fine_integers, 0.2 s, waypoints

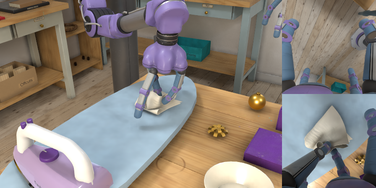R 646 -343 88, -10 -3 -99, 96 24 -11, 0, tips 0 -5 182, 121 0 175, 0 14 182, -121 0 174. L 736 258 194, 0 0 -100, 0 -100 0, 195, tips 0 110 179, 110 0 179, 0 -110 179, -110 0 179. Camera 1244 -911 551, -68 55 -48, 65 76 -4
64555,-34335,8797,-18904,-24295,1341,0,0,-488,18153,12099,-2,17457,-3,1399,18237,-12115,-1,17417,73610,25814,19370,-31409,-3,-8,19540,0,10978,17881,10987,2,17877,-3,-10986,17877,-10986,-1,17877

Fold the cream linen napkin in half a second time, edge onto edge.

64778,-34319,8210,-17277,-25017,2206,0,0,481,17686,12050,-3,17459,3,-69,17451,-12123,-2,17410,73633,25805,19357,-31411,-8,-9,19540,0,10979,17881,10987,2,17877,-3,-10986,17877,-10987,-1,17877
